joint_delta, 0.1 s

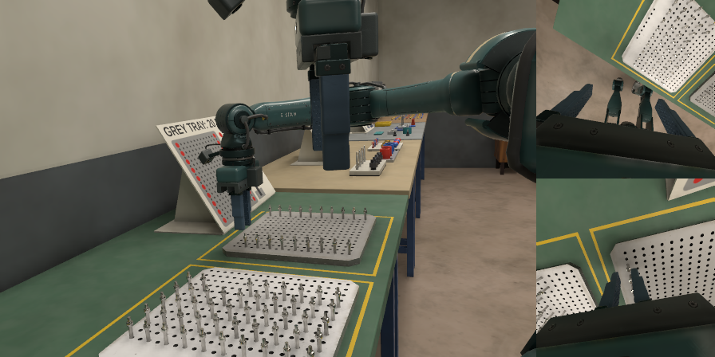R joints 83 49 -85 81 -95 89 -129, 534 -306 68, 0 0 -100, -32 -95 0, 20. L joints 112 37 -84 106 -68 103 -108, 397 126 269, 0 0 -100, 0 -100 0, 110. Torso joints 380. Base. Camera 436 520 319, 5 -98 -19, -100 -4 -7

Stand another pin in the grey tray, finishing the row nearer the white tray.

R507458502487499510528500
